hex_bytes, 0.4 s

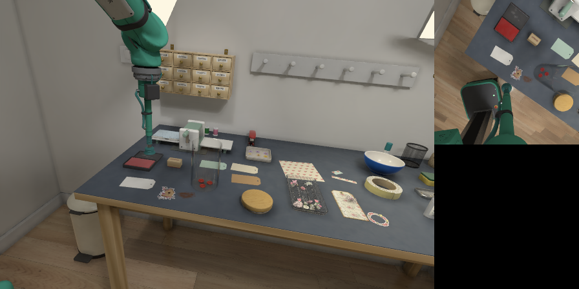R -170 301 585, -1 100 -1, 81 1 58, 40. Camera 468, 3 41 91, 100 -8 0

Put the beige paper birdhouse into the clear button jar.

81AA11B43800800800000
